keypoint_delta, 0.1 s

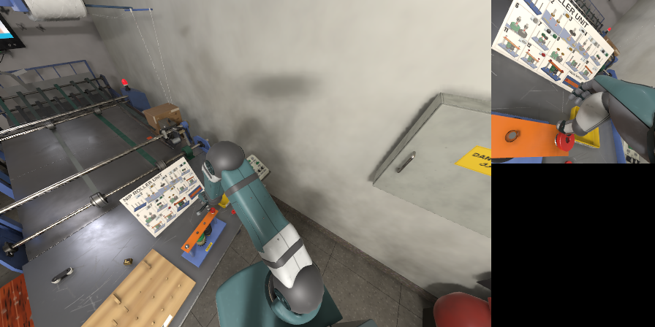R -223 817 506, 0 100 0, -62 0 78, 51, tips 18 16 124, 24 82 126, 6 83 125. Base. Camera 992, 0 69 72, 100 0 0

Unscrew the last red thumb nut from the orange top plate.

R518501488502500495497500505t499494500i500500500m500500500 B500500500
